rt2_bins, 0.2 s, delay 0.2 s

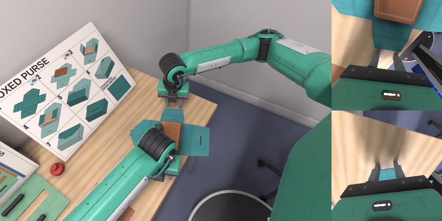R 522 -258 12, 2 -3 -100, -92 -39 -1, 40. L 412 4 12, -1 3 -100, -92 -38 0, 40. Base. Camera 275 134 645, 34 -46 -82, -85 -52 -6

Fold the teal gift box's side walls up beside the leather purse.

0 128 129 128 128 128 128 163 128 127 128 128 128 128 162 128 128 128
